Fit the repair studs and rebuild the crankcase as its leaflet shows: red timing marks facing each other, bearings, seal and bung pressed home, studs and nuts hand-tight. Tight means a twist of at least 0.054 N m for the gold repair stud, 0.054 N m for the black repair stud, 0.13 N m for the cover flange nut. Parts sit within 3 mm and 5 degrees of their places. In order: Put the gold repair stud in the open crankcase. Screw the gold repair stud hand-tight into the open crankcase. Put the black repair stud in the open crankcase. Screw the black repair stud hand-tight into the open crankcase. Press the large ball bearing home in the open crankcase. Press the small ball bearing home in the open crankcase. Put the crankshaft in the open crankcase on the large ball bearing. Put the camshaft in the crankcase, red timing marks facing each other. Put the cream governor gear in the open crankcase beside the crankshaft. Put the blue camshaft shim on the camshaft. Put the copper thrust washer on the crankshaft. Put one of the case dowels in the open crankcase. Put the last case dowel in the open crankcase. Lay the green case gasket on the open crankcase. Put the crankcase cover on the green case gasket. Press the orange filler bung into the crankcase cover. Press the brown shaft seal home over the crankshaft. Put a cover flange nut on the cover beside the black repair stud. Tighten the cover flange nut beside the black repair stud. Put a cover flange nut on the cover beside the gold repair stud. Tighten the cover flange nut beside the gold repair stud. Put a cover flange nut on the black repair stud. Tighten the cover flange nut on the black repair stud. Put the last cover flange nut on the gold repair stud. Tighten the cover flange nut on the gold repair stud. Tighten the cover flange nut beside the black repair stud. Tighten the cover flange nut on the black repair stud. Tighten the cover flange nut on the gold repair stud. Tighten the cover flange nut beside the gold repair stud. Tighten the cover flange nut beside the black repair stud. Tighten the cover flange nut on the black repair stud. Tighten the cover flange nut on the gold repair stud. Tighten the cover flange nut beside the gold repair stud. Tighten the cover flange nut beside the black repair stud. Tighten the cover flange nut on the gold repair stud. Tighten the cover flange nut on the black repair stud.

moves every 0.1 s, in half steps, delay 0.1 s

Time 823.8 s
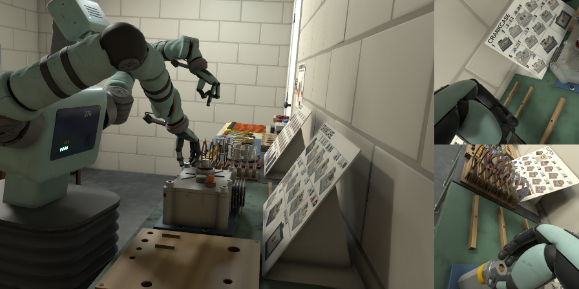C510 R482563527499600500568501574023t513522604i517557606m504557606e455487444 L495522573500600500411500545000t518463567i514460605m505463562e415489627

R498500496500454500500
R498502496502444500500
R500502498502446500500
R500500498502464500500
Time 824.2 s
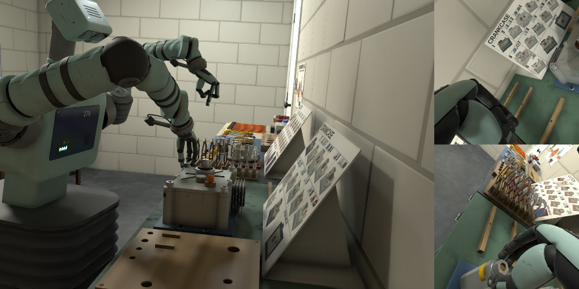C510 R482563527499600500539500592023t513522604i517557605m504557606e457494438 L494522573500600500411500545000t518463567i514460605m505463562e415489627

hold
hold
hold
R496496498498492500500t500503500i500497500m500497500
